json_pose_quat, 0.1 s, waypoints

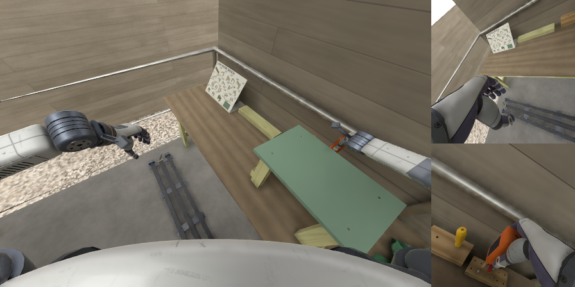R 574 -629 255, 24 -5 -97, 55 -82 18, 37, tips 10 11 127, 20 63 127, -3 64 134, -10 41 57, -22 41 52. L 440 273 416, 0 0 -100, -96 27 0, 54, tips 15 -13 125, 21 -81 126, 4 -82 125, -13 -81 122, -27 -84 109. Base. Head 0 52. Camera 126 -1 845, 62 0 -79, 0 -100 0
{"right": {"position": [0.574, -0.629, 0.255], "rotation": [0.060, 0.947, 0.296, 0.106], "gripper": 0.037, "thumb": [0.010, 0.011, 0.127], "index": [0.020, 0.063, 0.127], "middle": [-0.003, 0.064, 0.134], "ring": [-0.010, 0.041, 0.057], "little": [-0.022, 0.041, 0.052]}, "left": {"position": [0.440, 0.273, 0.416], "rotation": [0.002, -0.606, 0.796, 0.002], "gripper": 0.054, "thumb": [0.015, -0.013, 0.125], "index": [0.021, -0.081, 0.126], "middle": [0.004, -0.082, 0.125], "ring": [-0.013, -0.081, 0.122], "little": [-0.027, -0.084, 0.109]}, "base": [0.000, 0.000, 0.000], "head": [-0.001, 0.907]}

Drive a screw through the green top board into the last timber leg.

{"right": {"position": [0.573, -0.629, 0.250], "rotation": [0.063, 0.947, 0.296, 0.105], "gripper": 0.023, "thumb": [0.013, 0.037, 0.127], "index": [0.020, 0.048, 0.122], "middle": [0.001, 0.048, 0.129], "ring": [-0.011, 0.041, 0.058], "little": [-0.021, 0.041, 0.052]}, "left": {"position": [0.439, 0.274, 0.416], "rotation": [-0.002, -0.609, 0.793, -0.002], "thumb": [0.016, -0.012, 0.125], "index": [0.022, -0.081, 0.126]}, "head": [-0.003, 0.907]}
